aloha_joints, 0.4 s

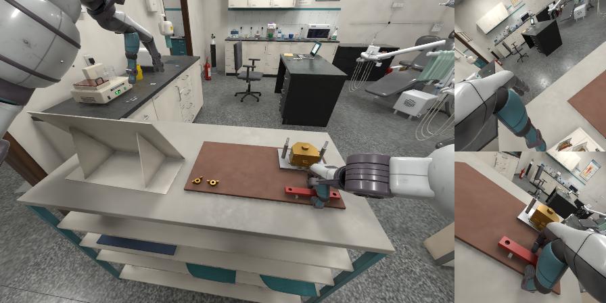R joints 136 50 -125 125 45 -55 85, 663 -148 15, 0 0 -100, 99 15 0, 20, tips 24 30 133, 25 87 135, 8 54 93. L joints 97 61 -30 100 66 -99 23, 736 459 348, 0 0 -100, -100 0 0, 119, tips 21 14 152, 30 -130 154, 6 -130 154. Torso joints 422. Camera 224 25 505, 75 22 -63, 29 -96 0
[1.685, 1.061, -0.516, 1.739, 1.155, -1.719, 0.398, 1.00, 0.021, 0.014, 0.152, 0.030, -0.130, 0.154, 0.006, -0.130, 0.154, 2.366, 0.876, -2.184, 2.186, 0.790, -0.965, 1.481, 0.17, 0.024, 0.030, 0.133, 0.025, 0.087, 0.135, 0.008, 0.054, 0.093, 0.422]

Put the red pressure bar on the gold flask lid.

[1.685, 1.061, -0.516, 1.739, 1.155, -1.719, 0.398, 1.00, 0.021, 0.014, 0.152, 0.030, -0.130, 0.154, 0.006, -0.130, 0.154, 2.366, 0.875, -2.184, 2.186, 0.790, -0.965, 1.482, 0.11, 0.024, 0.034, 0.133, 0.026, 0.082, 0.135, 0.008, 0.054, 0.093, 0.422]
